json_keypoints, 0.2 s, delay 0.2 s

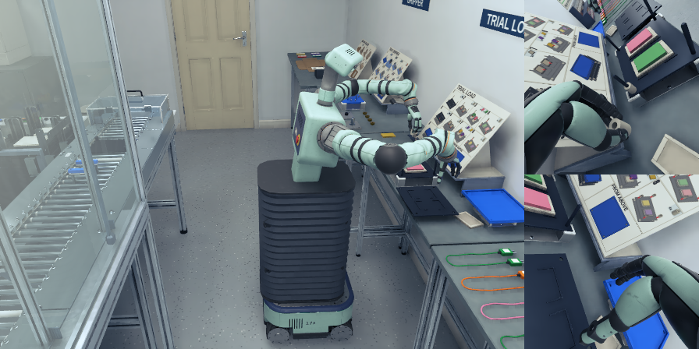R 473 -290 142, 0 0 -100, 85 52 0, 78, tips 13 -6 104, 18 85 105, 4 84 105. L 522 202 135, 1 1 -100, -31 95 1, 11, tips 13 -26 104, 18 -49 105, 3 -50 105. Base. Camera -231 -1599 877, 1 88 -47, 100 -3 -3
{"right": {"points": [473.5, -290.1, 261.8, 431.5, -315.8, 141.9, 514.8, -264.5, 141.6], "thumb": [12.8, -5.9, 104.4], "index": [17.7, 85.0, 105.4], "middle": [3.7, 84.1, 105.5]}, "left": {"points": [521.5, 200.8, 254.7, 517.3, 216.3, 134.8, 526.9, 187.0, 134.6], "thumb": [12.7, -26.1, 104.1], "index": [18.1, -49.5, 105.4], "middle": [2.9, -49.6, 105.3]}, "base": [0.0, 0.0, 0.000]}

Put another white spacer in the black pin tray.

{"right": {"points": [474.2, -290.6, 261.4, 432.3, -316.2, 141.5, 515.3, -265.0, 141.2], "thumb": [12.6, -5.5, 104.5], "index": [17.7, 84.9, 105.4], "middle": [3.7, 83.9, 105.5]}, "left": {"points": [519.8, 87.4, 268.1, 517.4, 97.2, 148.1, 523.2, 78.1, 148.1], "thumb": [13.7, -38.1, 100.3], "index": [17.2, -40.9, 102.3], "middle": [3.3, -45.7, 103.8]}, "base": [0.0, -0.1, 0.000]}
